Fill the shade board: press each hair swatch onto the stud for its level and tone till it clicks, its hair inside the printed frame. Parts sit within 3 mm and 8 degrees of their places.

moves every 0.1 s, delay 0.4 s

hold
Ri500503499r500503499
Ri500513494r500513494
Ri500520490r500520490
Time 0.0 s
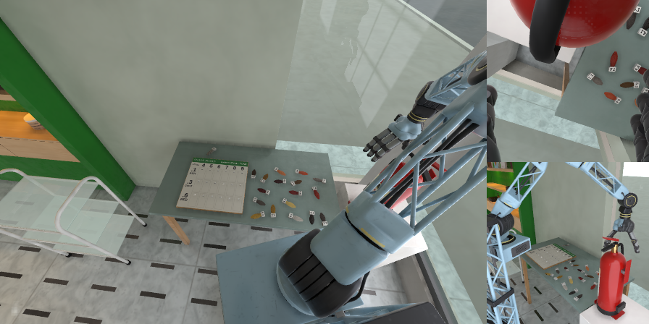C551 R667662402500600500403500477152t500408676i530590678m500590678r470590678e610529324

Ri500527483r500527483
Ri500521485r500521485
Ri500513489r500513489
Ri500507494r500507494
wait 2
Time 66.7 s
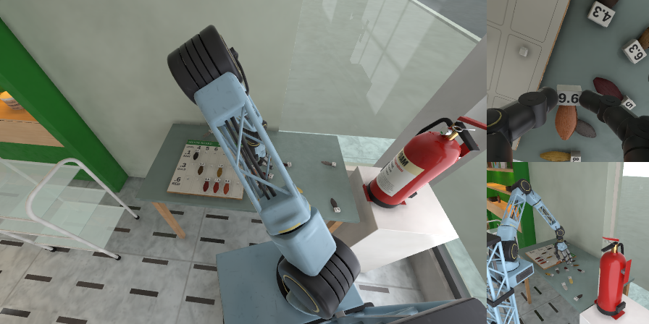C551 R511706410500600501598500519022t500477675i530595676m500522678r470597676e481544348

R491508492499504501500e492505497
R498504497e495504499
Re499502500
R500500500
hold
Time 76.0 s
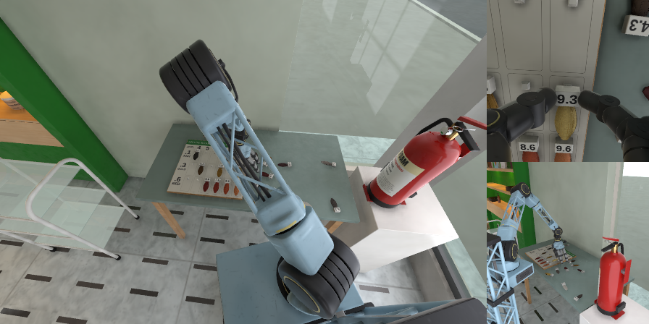C551 R496711419500600500599500490022t500476675i530600675m500521677r470599675e476551351

R500507500
R500505500
R500505500
hold
hold
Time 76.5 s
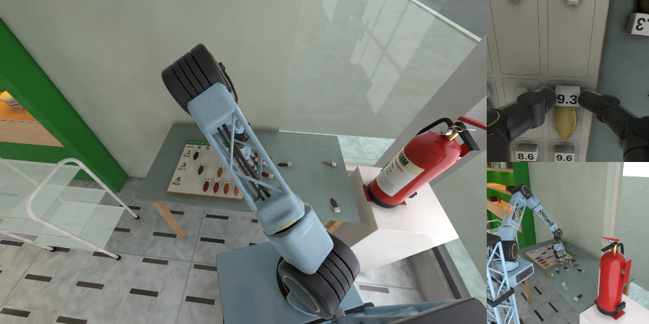C551 R496715419500600500599500489022t500476675i530600675m500521677r470599675e476553353

R500503500t500507498m500489497
R500501500t500499500m500499500
Rm500501500
hold
Rt500499500m500501500
Rm500501500
Rt500498500m500502500
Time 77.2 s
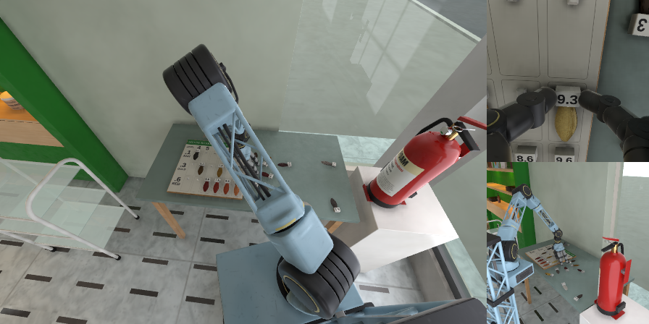C551 R496716419500600500599500489024t500475675i530600675m500522678r470599675e476553353

R500498500t500498500
R501494500t500498500
R503488500500499500500i500502499r500502499
R508483501500497500500t500497500i500513492m500503500r500513492
R521481502500494500500t500496501i500518488m500505501r500514491
R535482502500491500500i500518487r500513491e520485503
R550486503500487500500i500512490r500512491e530487510
R558492504499485500500i500508493m500501500r500511491e539489517
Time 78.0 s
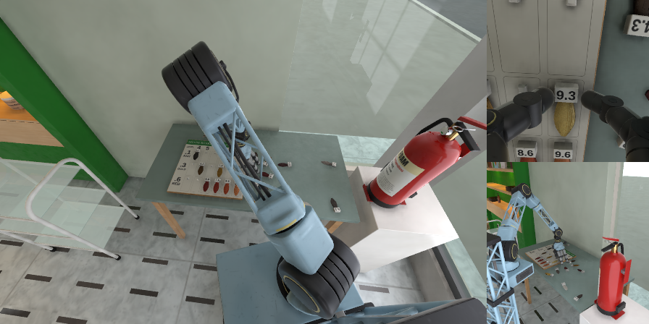C551 R497712419500600500599500490029t500472675i530601674m500525677r470601674e477552352

R563496504499484500500t500499500r500508493
R564498503500483500500i500503498r500505496
R563499502500483500500
R562501503500484499500
R562503504500484499500
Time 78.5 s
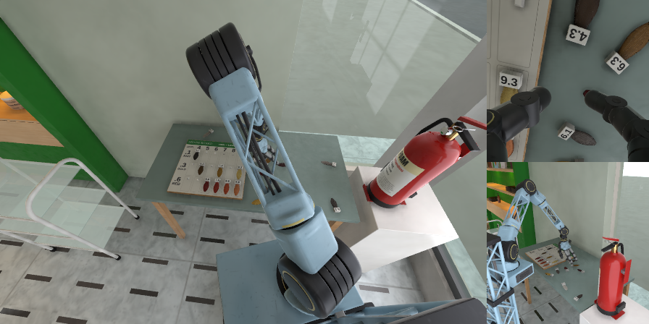C551 R519705421500600500599500511037t500469676i530622659m500529678r470621660e490544355

R562502504500483500500
R562500504500483500500e546502513
R563499505500484500500e544503511
R561500505500484500500e545504509
R561500505500484500500e546505508
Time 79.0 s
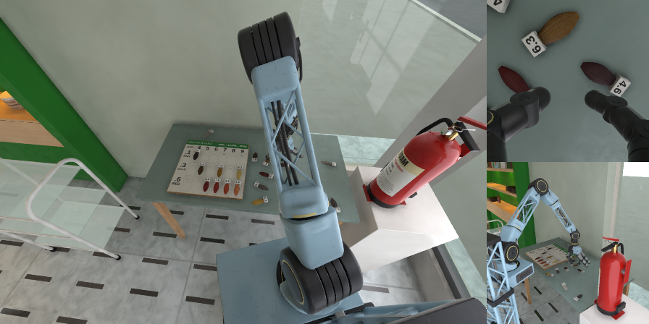C551 R552706422500600500591500541038t500468676i530625657m500529678r470625657e515542365

R562500504501483500500e545506506
R561500504501483500500e545507505
R562501504500484500500e546509504
R564501504500484499500
R563502504500484499500
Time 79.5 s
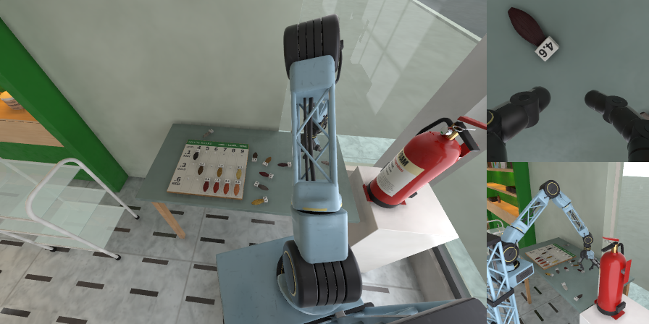C551 R584706425500600500574500567038t500468676i530625657m500529678r470625657e539544371

R561502504501484500500
R554503503501486500500
R545504502501489500500
R527502501500493500500
R513501500500496499500
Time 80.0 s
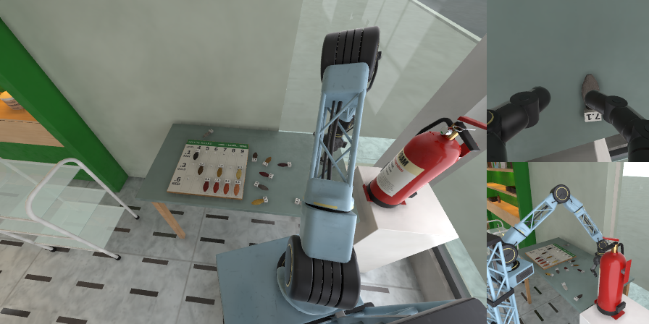C551 R617706427500600500550500586038t500468676i530625657m500529678r470625657e563549373

R504500500
hold
hold
R499505500
R499510500
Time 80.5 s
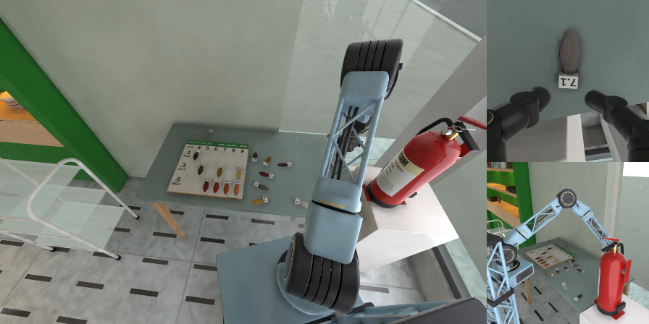C551 R634708428500600500536500593038t500468676i530625657m500529678r470625657e578554372

R500516500
R500518500
R500519500
R500516501t500502500m500498500
R500512500t500505500m500495500
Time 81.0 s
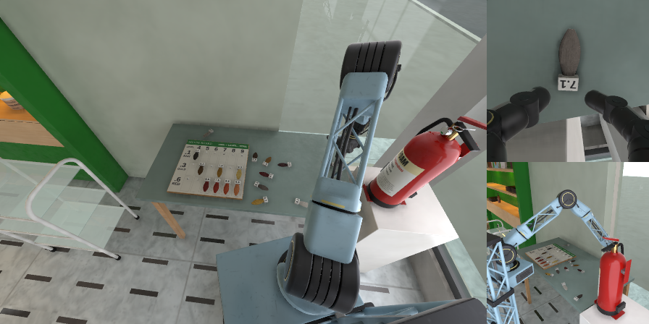C551 R634711428500600500537500593038t500468676i530625657m500529678r470625657e578555373

R500508500m500495500
R500503500t500505500m500495500
Rt500505500m500495500
Rt500505500m500495500
R500500500t500501500m500498500
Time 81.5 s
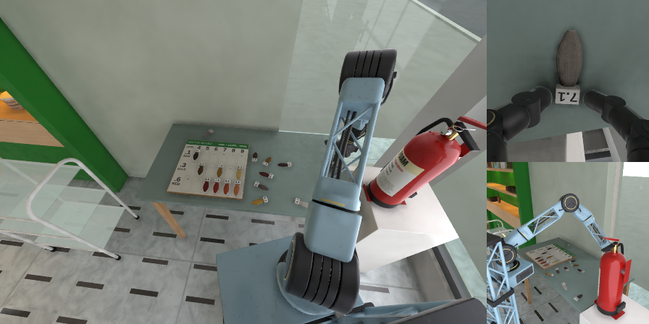C551 R634719428500600500537500593032t500471676i530624657m500527678r470625657e581561376

Rt500505498i500498501m500491496r500498501
Rt500510496i500495505m500482493r500494505
R500499500t500514494i500493506m500478491r500493506
R500496499t500514495i500492506r500492506
R500491499t500514495i500492506r500492506
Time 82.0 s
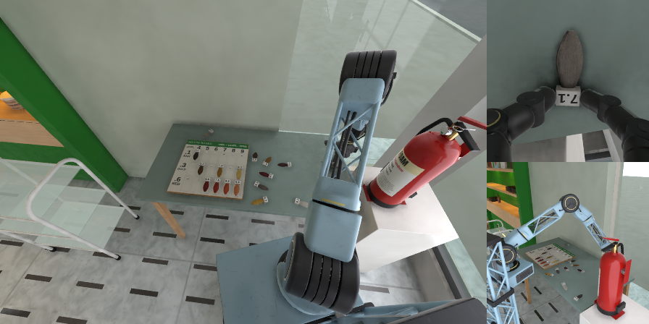C551 R634719428500600500537500593025t500475676i530624657m500523679r470624657e581561376

R497484500i500492506r500492506
R491478501500498500500i500492505r500492505
R477476503500493501500i500492505r500492505e482481494
R463478505500488501500i500493505r500492505e476479494
R449484508500484500500i500492504r500492504e471481495
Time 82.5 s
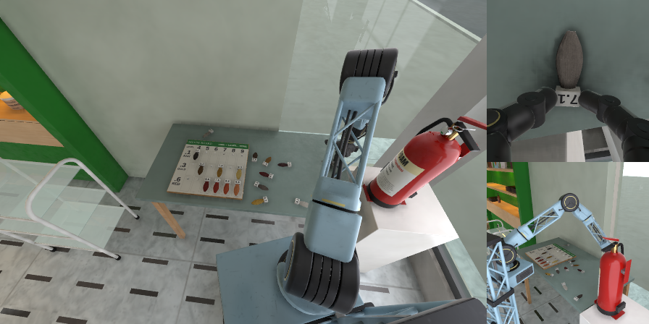C551 R634717428500600500537500593022t500476675i530613666m500521678r470613666e581560375

R440490509499481500500i500496502r500494503e470484496
R437495509499479500500i500500499r500496502
R438498508500479500500i500497501r500495502
R437499506500480500500
R436499505499480500500i500494503
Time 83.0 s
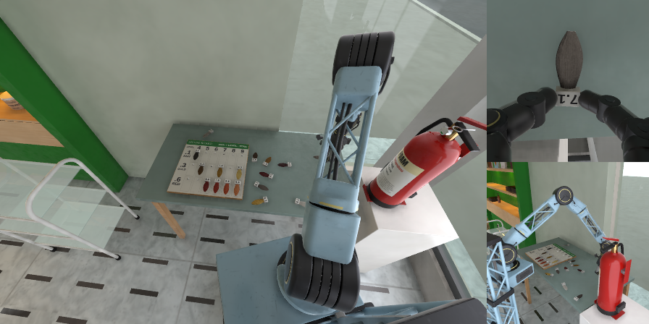C551 R616707431500600501518499598022t500476675i530601674m500521678r470601674e571550372

R435500506499479500500
R435501507500479501500
R435500507500479501500
R434499508500479501500
R434500507500479500500e467500500
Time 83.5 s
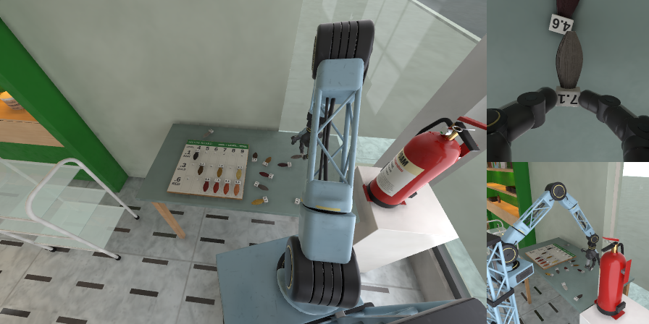C551 R583706434500600500480500598022t500476675i530597676m500521678r470595676e556544371

R436501507500480500500
R436501507500480500500
R437500508500479501500
R436500508500479501500
R435501507500479500500
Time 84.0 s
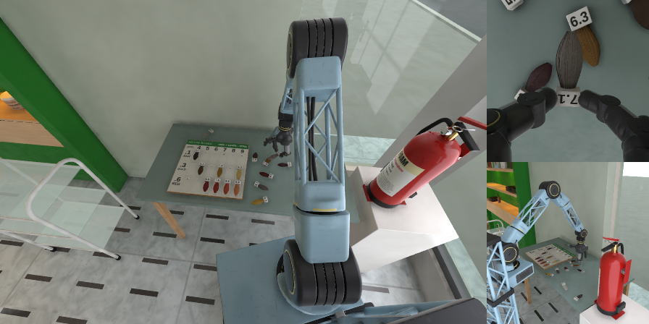C551 R549706438500600500445500583022t500476675i530595676m500521678r470595676e540543370

R435501507501479500500
R435501507501479500500
R437501507500480501500
R437502508500480501500e472515503
R440505509501480500500e472517504
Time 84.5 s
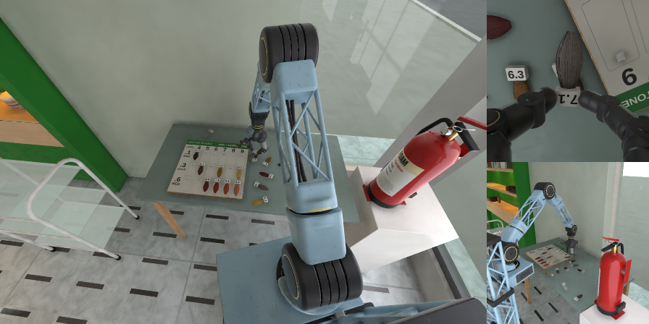C551 R515706442500600499418500557022t500476675i530595676m500521678r470595676e526546371

R444508507501482500500e475519505
R457509506500486501500e482517505
R472508503500491501500e487513504
R486505502e494507503
R495503500501498500500e499503502
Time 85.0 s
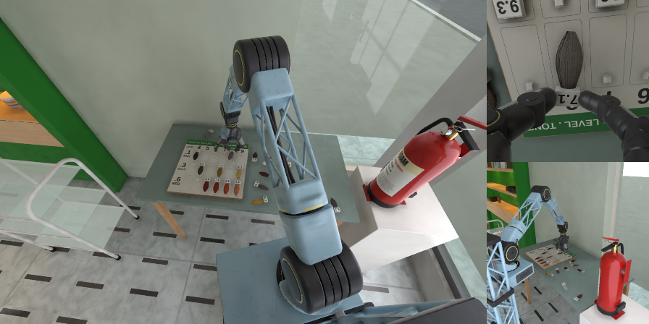C551 R482708446500600500403500523022t500476675i530595676m500521678r470595676e511553372

Re501501501
hold
hold
hold
R500502500
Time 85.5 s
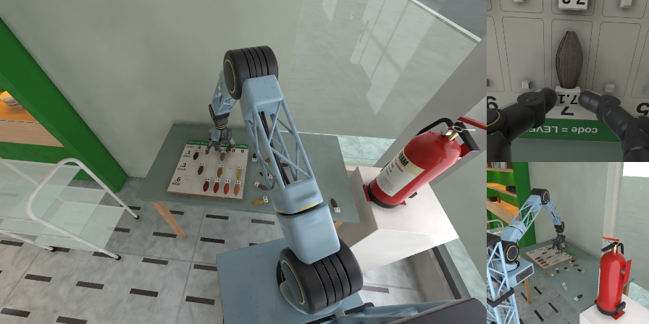C551 R472711447500600500401500511022t500476675i530595676m500521678r470595676e505559374

R500505499
R499507499
R500508499
R500508500
R500509499
R500508500
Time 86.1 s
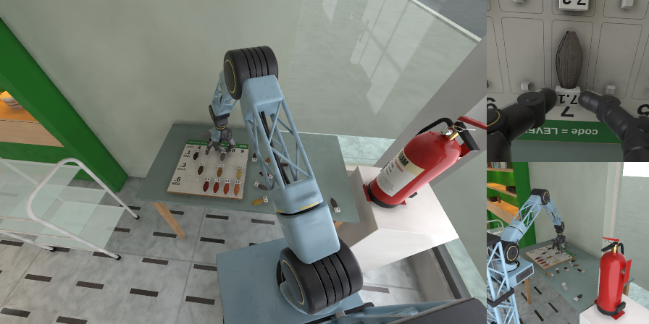C551 R472712447500600500401500511022t500476675i530595676m500521678r470595676e505559374

R500506500
hold
hold
R500504500t500507498m500489497
R500502500t500501500m500499500
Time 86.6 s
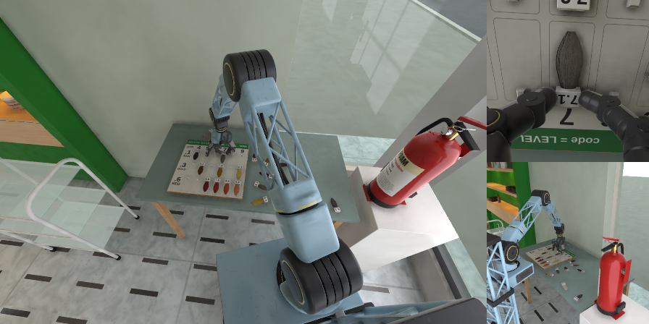C551 R471716447500600500401500511022t500476675i530595676m500522677r470595676e504561376

Rt500499500m500501500
hold
Rt500499500m500501500
Rt500498500m500501500
Rt500497500m500502500
R501499499m500502500
R501495499
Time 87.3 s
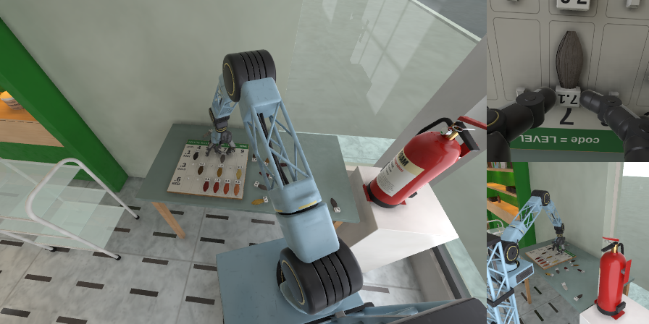C551 R471716447500600500401500511026t500474675i530595676m500523677r470595676e504561375

R503487499
R508481498t500498500m500502500
R521479496500501500500t500497500i500513493m500503500r500513493
R535481492499502500500t500497501i500517491r500517491
R549488489499502500500i500520487m500502501r500517490
R558495488500502500500i500514490r500515489
R562501488500502500500i500511491r500513490
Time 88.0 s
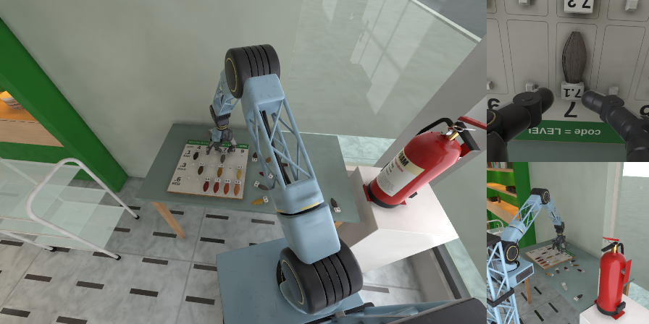C551 R474710446500600500401500511031t500472675i530596676m500526677r470595676e506558374

R561504487499502500500i500508493
R554504489499502500500r500506496
R544504491
R527503494500501499500i500502499
R513502497
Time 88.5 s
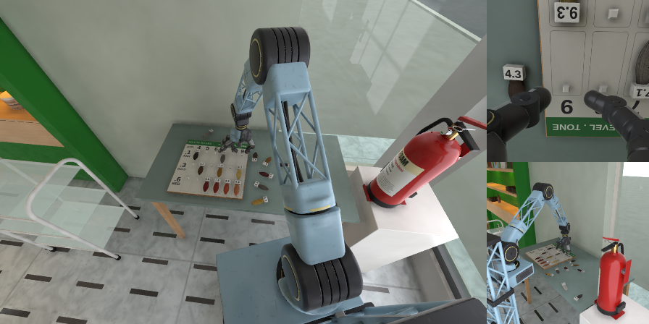C551 R501706440500600500401500515036t500469676i530620660m500529678r470621660e521547371

hold
R501500500
hold
hold
R500504500e496503502
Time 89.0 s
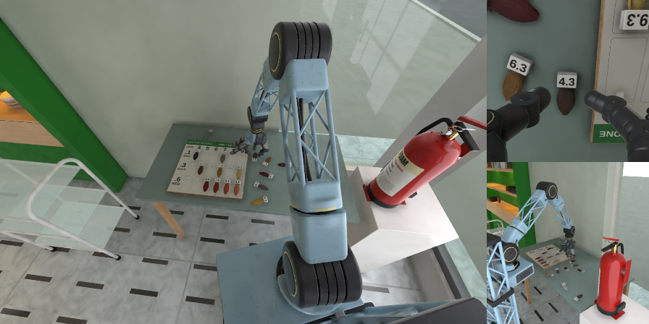C551 R517708437500600500401500516036t500469676i530625657m500529678r470625657e532545371

R501509500e496506505
R500516499e497510508
R499520499e498513509
R500520499e498513509
R500516499t500502500m500498500e499511508
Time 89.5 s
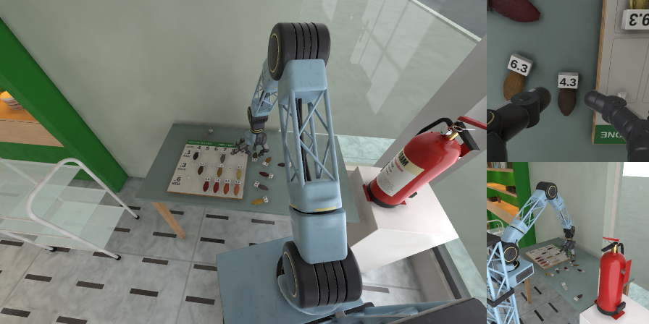C551 R517709437500600500401500517036t500469676i530625657m500529678r470625657e531545371

R500512499t500505500m500494500e499508506
R500508500e499505503
R500503500t500505500m500494500e500502501
Rt500505500m500494500
Rt500501500m500499500
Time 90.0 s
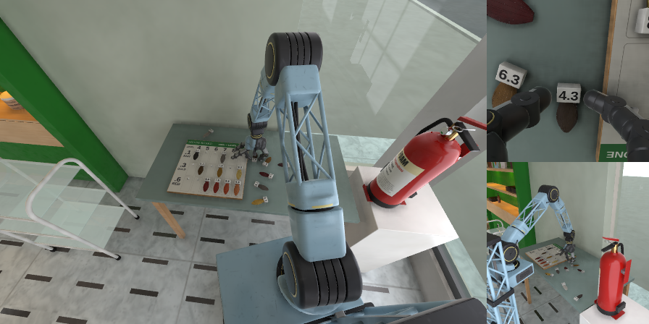C551 R517718436500600500401500517034t500470676i530625657m500528678r470625657e530551375

Rt500505498i500498501m500491496r500498502
Rt500510496i500495505m500483493r500494505
Rt500514495i500493506m500478491r500493506
R500500500i500492506r500492506
R500496500i500492506m500479492r500492506
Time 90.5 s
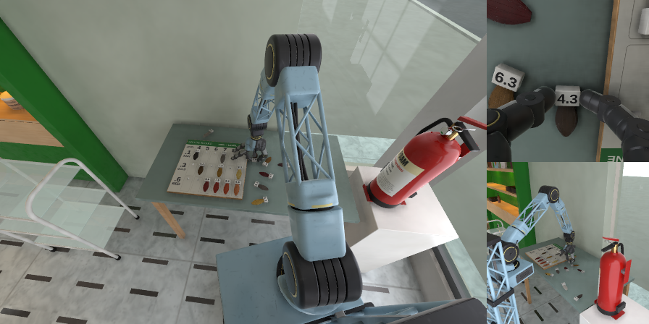C551 R517719437500600500401500517025t500474676i530625657m500523679r470625657e530552376

R500491500i500492506r500492506
R498484500500502500500i500492505r500492505
R494478499500506500500t500514495i500492505r500492505
R484476498500516500500i500492505r500492505
R474477497500526500500i500492505r500492505
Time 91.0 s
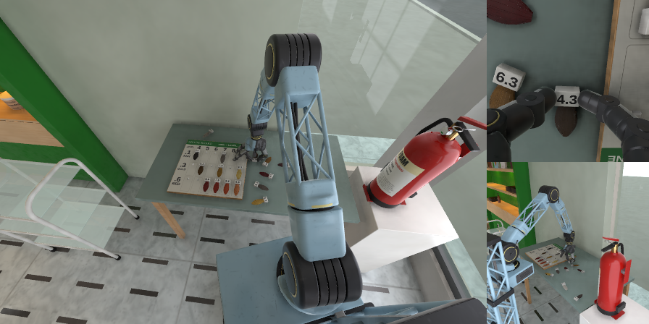C551 R518719436500600500401500517022t500475675i530614665m500521677r470614666e530552376

R463484496500536500500i500492504
R456491495500543500500
R453497494499545500500
R453500495499545500500i500497501e447507486
R455501496500544500500
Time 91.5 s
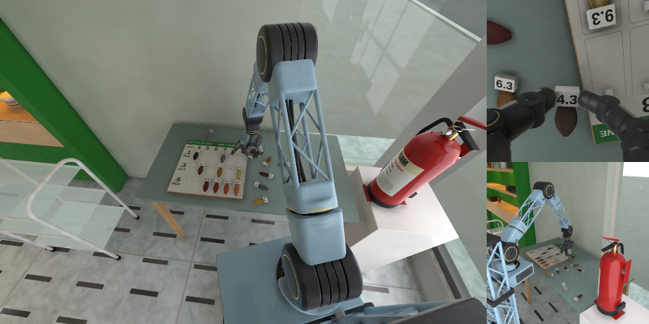C551 R510708436500600500410500544022t500475675i530602673m500521677r470602674e524545370

R455500495500544500500
R456500494500543500500
R456499494501543500500
R457499494501542500500
R458500494500542500500
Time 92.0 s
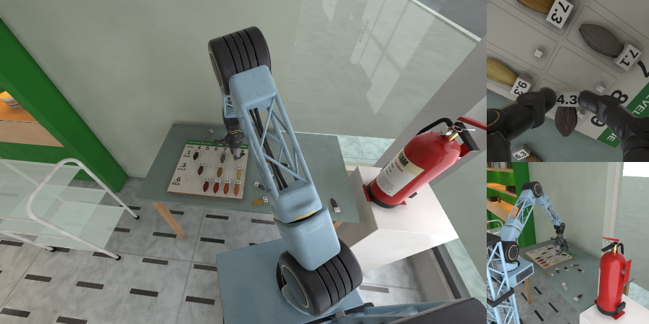C551 R486707433500600500470500596022t500475675i530595676m500521677r470600675e499547362

R459500496500542500500
R458500496500541500500
R457500495500541500500e461519476
R459501495500541500500
R460503495501540500500
